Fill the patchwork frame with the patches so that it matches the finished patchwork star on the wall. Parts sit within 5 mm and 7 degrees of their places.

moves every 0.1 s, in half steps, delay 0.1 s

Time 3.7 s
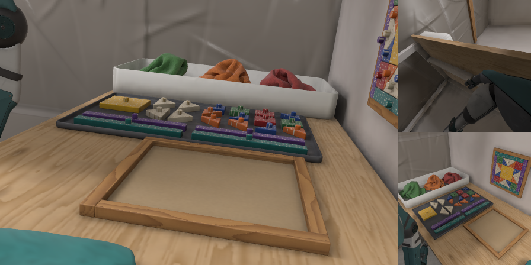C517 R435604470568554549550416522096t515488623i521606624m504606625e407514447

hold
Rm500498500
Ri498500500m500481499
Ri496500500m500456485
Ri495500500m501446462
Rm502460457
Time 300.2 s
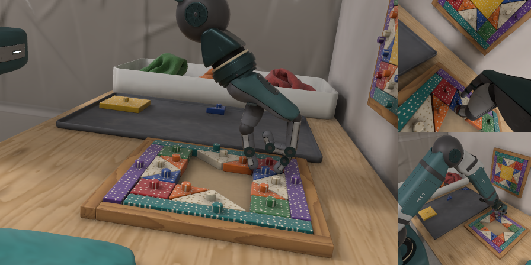C517 R532552392501600498597498476011t515528624i515565625m506544574e448432411

Rt500506500i500496500
hold
Rt500505500i500496500
Rt500505500i500496500
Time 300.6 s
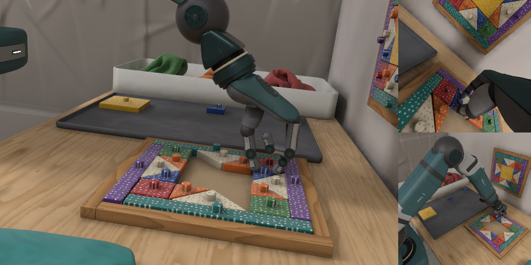C517 R532552392501600498597498476007t515531624i515563625m506544574e448432411

R500500500t500499500i500496500
Rt500499500i500495500
Rt500505499i500497499
Rm500499497
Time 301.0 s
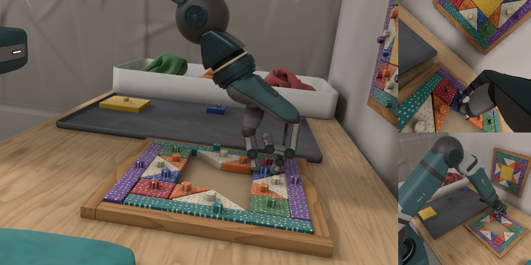C517 R532552392501600498597498476004t515532625i516559626m506544574e448432411

Rt501507498i501496498m500500497
Rm500500497
Rm500500497
Rt500506499
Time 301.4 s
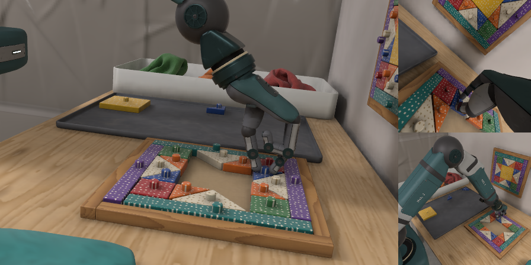C517 R532552392501600498597498476002t515534624i516559625m506544570e448432411

hold
hold
R497502500504506498500
R494500497507510498500
R494500497506508500500
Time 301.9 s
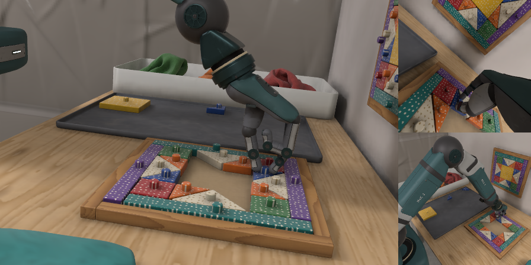C517 R532552392502600499597498475001t515535625i516559625m507544569e448432411

hold
hold
hold
Rt500502499i500498499
Rt500501500i500500501
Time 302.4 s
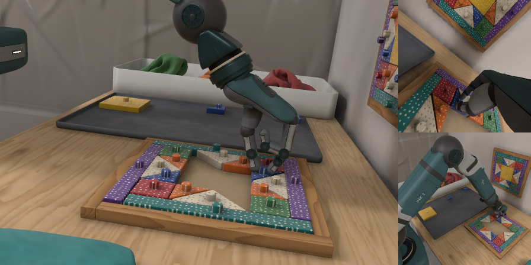C517 R531552392502600502596499471001t515535625i516559625m507544569e447432411

Rt500498500i500502500
Rt500496500i500504500
Rt500496500
Rt500496500m500500501
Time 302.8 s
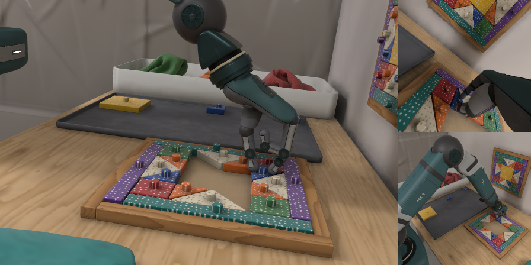C517 R531552392502600502596499471005t515532625i516562625m507544569e447432411

Rm500500502
hold
Ri499500500m500500502
Rt501500500m500500502
Rm500500502
Rm500500502
Rm500500502
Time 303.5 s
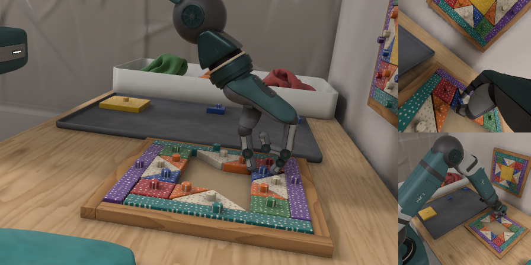C517 R531552392502600502596499471009t515529625i515564625m507543573e447432411

R500488500t500499500i500502500
R503468500
R511458526497492500500
R521464570493476499500
R526476609489466501500
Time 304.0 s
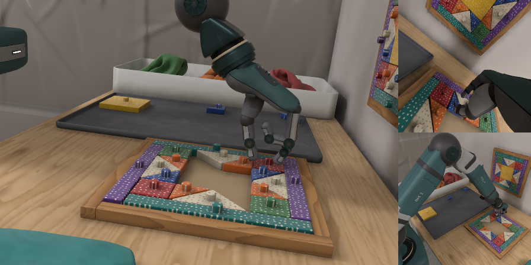C517 R532547394502600501596498473011t515528625i515565625m507544574e445429412

R525484630489460501500
R519488638489458501500
R512488640490458499500
R504488639490460499500
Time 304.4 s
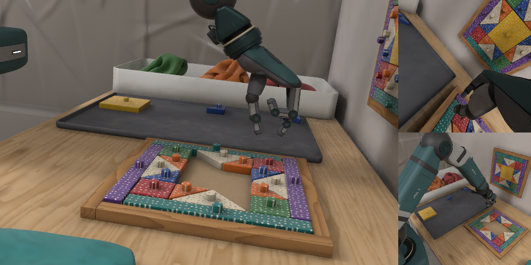C517 R536543418503600493600497500011t515528625i515565625m507544574e445427422

R499490639489460498500
R492496641489458498500
R484502644490458496500
R478508644490460496500
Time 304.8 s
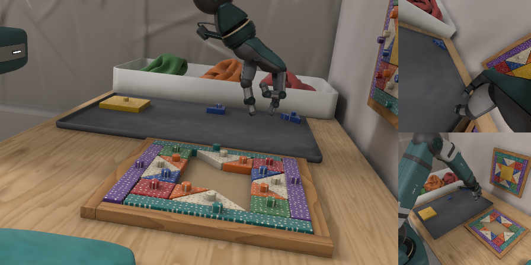C517 R536541445507599486595498530011t515528625i515565625m507544574e444427433

R473510640490460496500
R469512636490460496500
R460510634491460495500
R452510629490460493500
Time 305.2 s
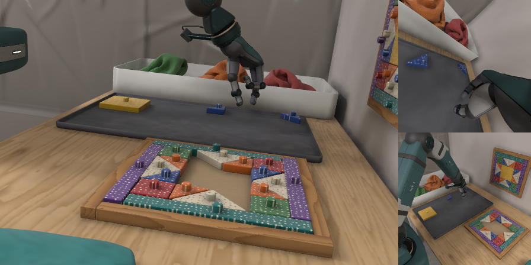C517 R531543472514597482583498556011t515528625i515565625m507544574e443428444

R446512623490460493500
R450516603493466493500
R464522573496478496500
R481522539499488499500
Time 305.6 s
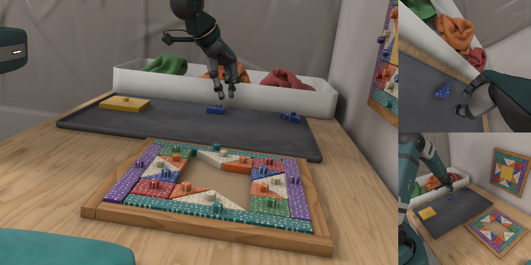C517 R521545496524595480564500577011t515528625i515565625m507544574e440429455

R491514519
hold
hold
hold
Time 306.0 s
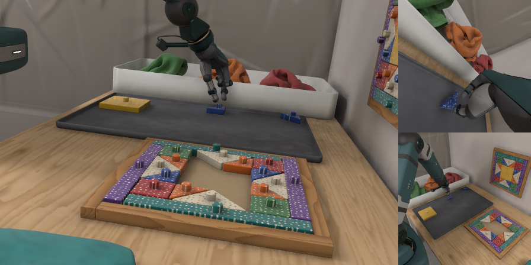C517 R519548501526595480560500580011t515528625i515565625m507544574e441431457

R500510500
R500518503
R501522501
R500518500
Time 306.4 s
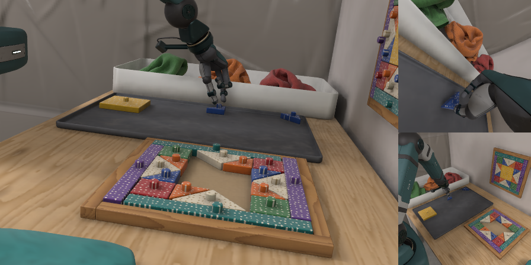C517 R519550501526595481560500580011t515528625i515565625m507544574e441432458

hold
hold
R500500500
Rt500507499i500495500
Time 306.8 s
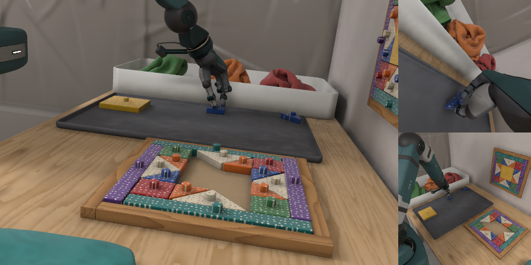C517 R519552501526595481560500580011t515528625i515565625m507544574e442433459

hold
Rt500506500i501495500
Rt500504500i501495500
Rt500498500i501495500
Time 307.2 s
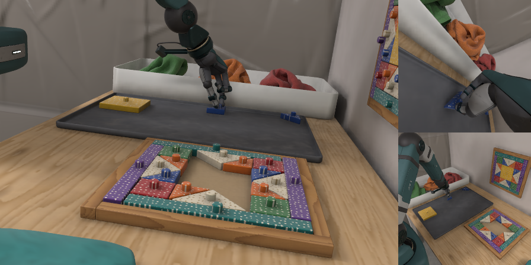C517 R519552501526595481560500580003t515534624i515561626m507544574e443433459

Rt500501500i500498500
Rt500505498i500496498m500500499
Rt500507498m500500497
R501496501
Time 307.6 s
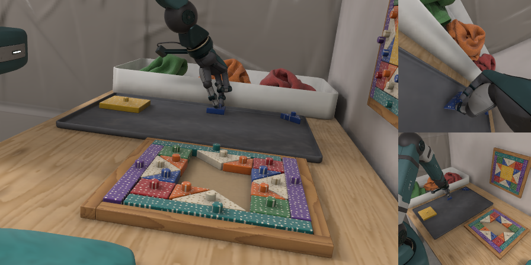C517 R519552501526595481560500580002t515534625i516558626m507544574e442433459

R501490501i501496499m500500497
R501476499t501505499m500500497
R500462497
R501462499
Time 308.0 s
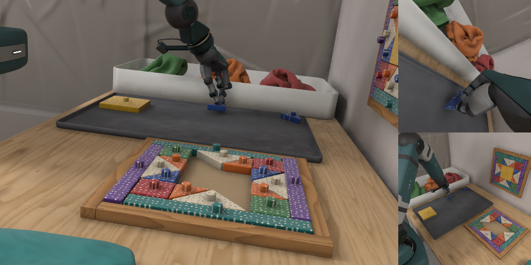C517 R519549501526595481560500580001t515535624i516559625m507544570e442432458

hold
hold
R500500500
hold
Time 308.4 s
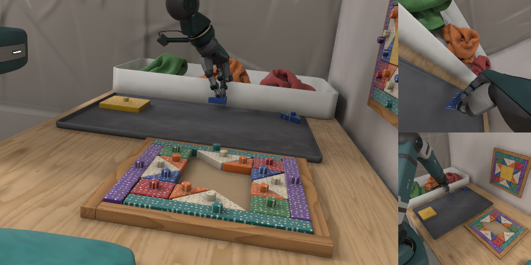C517 R519545501526595481560500580001t515535624i516559625m507544569e440429457

hold
R505480483501506501500
R511464461506514503500
R523464421512530505500
R529480384517544508500
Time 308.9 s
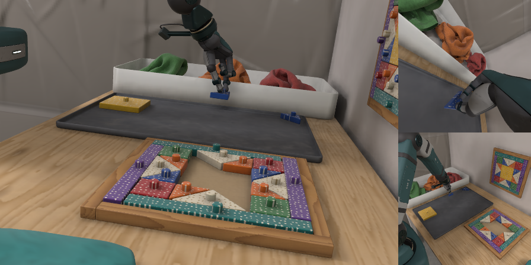C517 R520542498524595481564499577001t515535624i516559625m507544569e438427454

R529488360520554507500
R520486352522556509500
R513486348523558507500
R508488348523558504500
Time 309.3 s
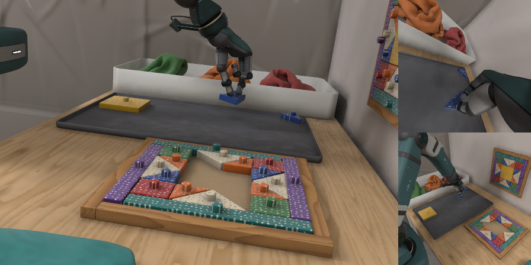C517 R525538469512599489589494545001t515535624i516559625m507544569e438423443

R499492346523558504500
R492492345524560503500
R482498347526560501500
R469504349524560500500
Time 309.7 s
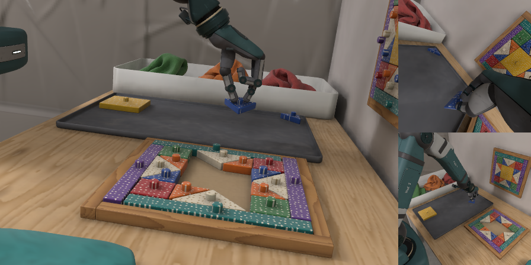C517 R525536440507600503600493503001t515535624i516559625m507544569e435419431

R459510348525562499500
R452512350524564497500
R443510354525564496500
R435508363524562494500
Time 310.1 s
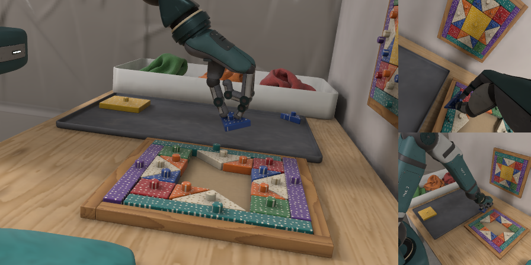C517 R518538415512598516593495464001t515535624i516559625m507544569e432417421

R437520387519552493500
R449538416515540495500
R472552453507522498500
R493552483
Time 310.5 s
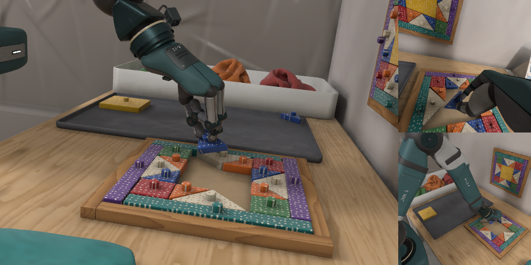C517 R507543392524594525571500430001t515535624i516559625m507544569e430417412

R506538503500498500500
R512522511500496500500
R512512514500496500500
R514510515500494500500
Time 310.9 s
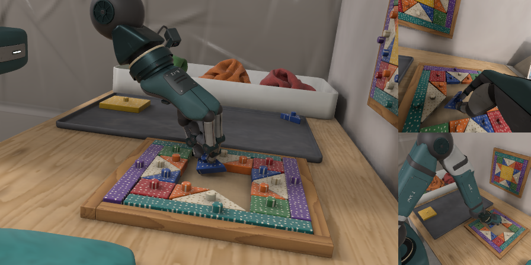C517 R508550393524594525572500431001t515535624i516559625m507544569e436422410

R515510516
R512512516500496500500
R509510511
hold
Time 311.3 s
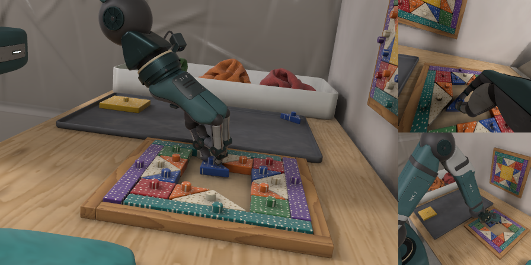C517 R511552396523594526574500433001t516535624i516559625m507544569e439424411

hold
R499500501
hold
R490498502497496503500
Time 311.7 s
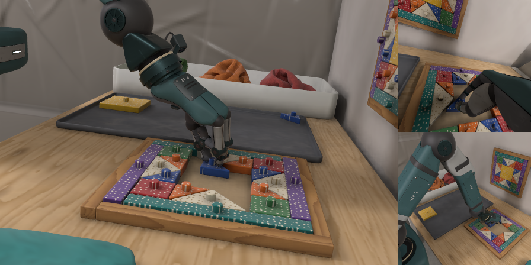C517 R511552396523594526574500433001t516535624i516559625m507544569e439424411

R482496505494494503500
R478498521496492502500
R484500536499492501500
R491502540499492501500
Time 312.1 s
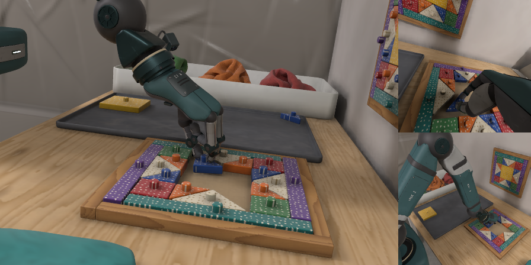C517 R508551399520595524577500436001t515535624i516559625m507544569e438423412

R493502532500494500500
R497502519
hold
hold
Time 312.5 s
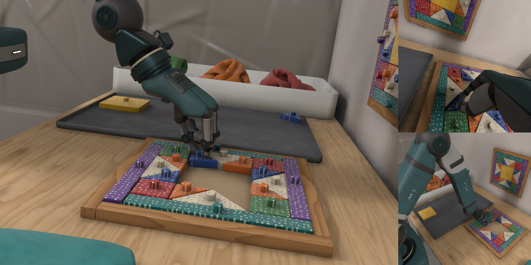C517 R506552404520595525579500439001t515535624i516559625m507544569e437422414

hold
Rt500502500i500497500
Rt499500500i500499500
Rt500498500i500502500
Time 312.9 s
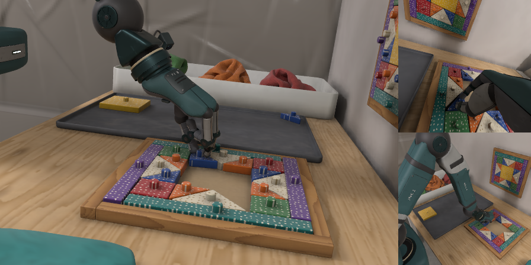C517 R506552404519595525579500439001t515535624i516560626m507544569e438422414

Rt500496500i500504500
Rt500496500
Ri500503500
hold
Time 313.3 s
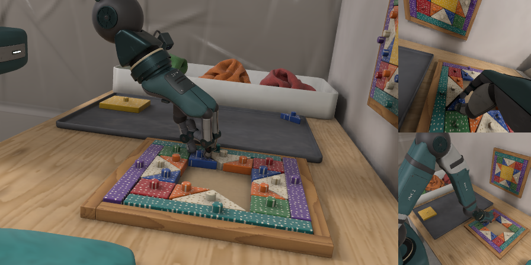C517 R506552404519595525579500439006t515532625i516562626m507544569e438422414

hold
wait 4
R501478501500498500500t500497500i499501500m500500502
R510458509
R547458532500490500500m500500502
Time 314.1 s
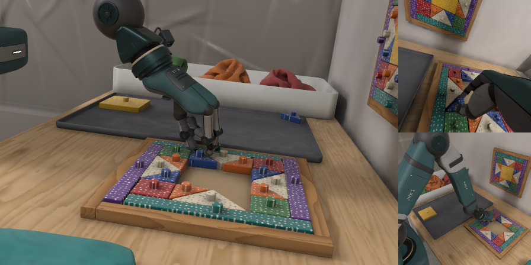C517 R506551404519595525580500439008t515530624i516564626m507544569e436421414

R585474558499482501500m499500502
R607484578499478501500m499500502
R604484588500476500500m500500502
R593484594499478499500m500500502
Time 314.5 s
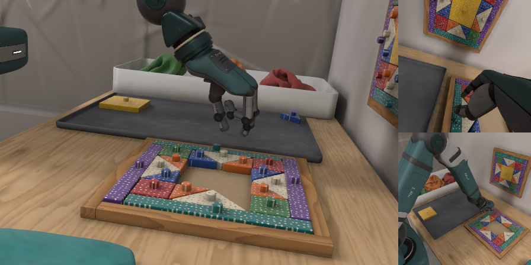C517 R523544417515595527587501450011t515528624i515565626m506543572e438422419

R587488597499478499500
R585492603500478500500
R584496607500478500500
R578500616499478499500
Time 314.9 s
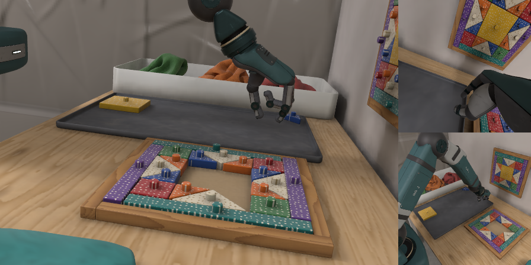C517 R541542437510595528593501464011t515528624i515565626m506543574e445427427

R573504622500478497500
R566508624501480499500
R560510621500482500500
R557508622500482500500
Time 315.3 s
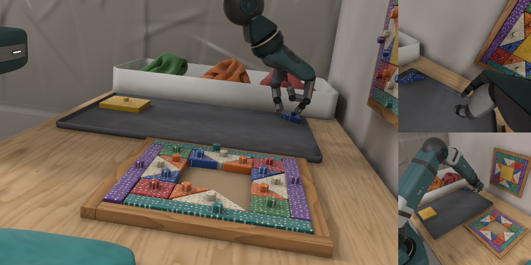C517 R555543461506596529598501479011t515528624i515565626m506543574e454437436

R555508625500480497500
R545512627500482497500
R535518623500482497500
R522522595501488499500
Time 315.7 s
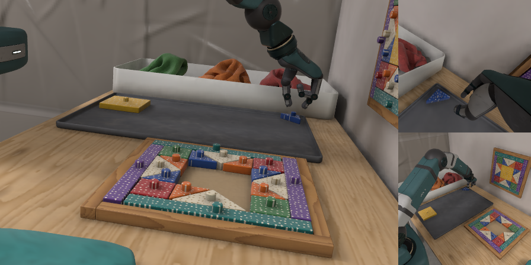C517 R564544483502596528600501491011t515528624i515565626m506543574e460450447

R513522560501492499500
R504514528
R501506511
hold
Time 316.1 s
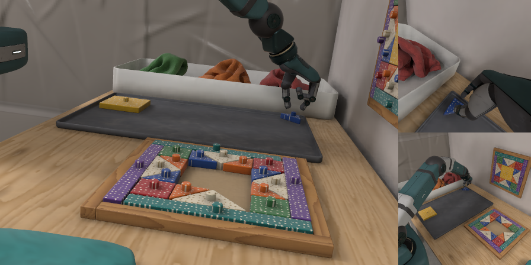C517 R567548497501596528600500497011t515528624i515565626m506543574e463460453

hold
R500510500
R501518499
R501522499
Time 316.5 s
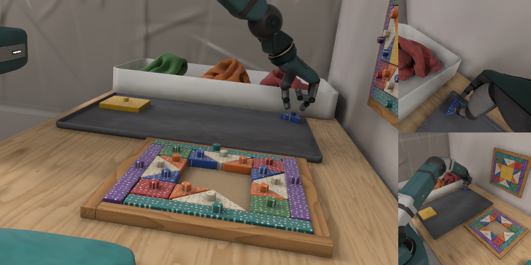C517 R567550497501596529600500497011t515528624i515565626m506543574e463460453

R500516500
R499508501
hold
hold
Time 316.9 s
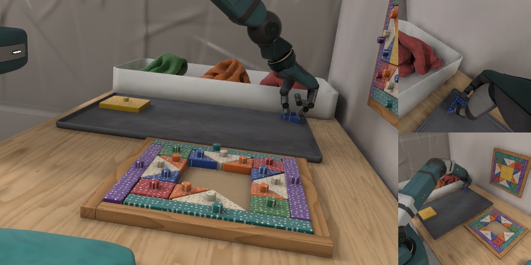C517 R567552497501596529600500497011t515528624i515565626m506543574e464462454

Rt500505500i500493500
hold
Rt500505500i501493499
Rt500505500i501492500
Rt500501499i501496499
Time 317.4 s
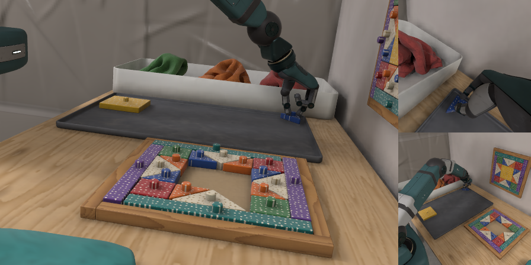C517 R567553497501596529600500497004t515532624i515560626m506543574e464462454

Rt500503499i501495498m500500498
Rm500500497
Rt500506499i500495499m500500497
Ri500496499m500500497
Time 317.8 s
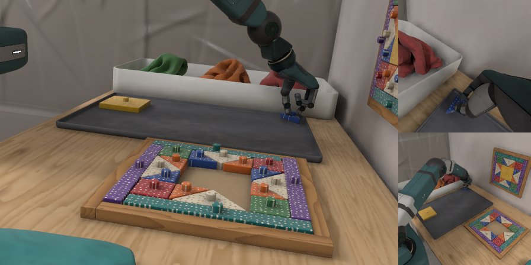C517 R567552497501596529600500497003t515532624i516557626m506544573e464462454

R500498500
R500494500
R501488501
R501478501
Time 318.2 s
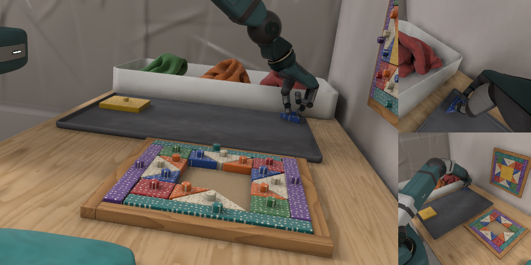C517 R567552497501596529600500497002t515533625i516557626m506544570e463462454

R500464500
R499464499
R499480499
R500496500
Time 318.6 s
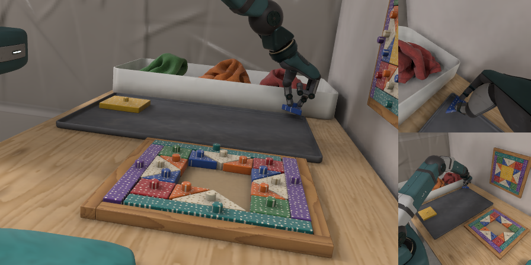C517 R567547498501596529600500497002t515533625i516557626m506544569e462459453

hold
hold
R501480487499500499500
R501464469496500499500
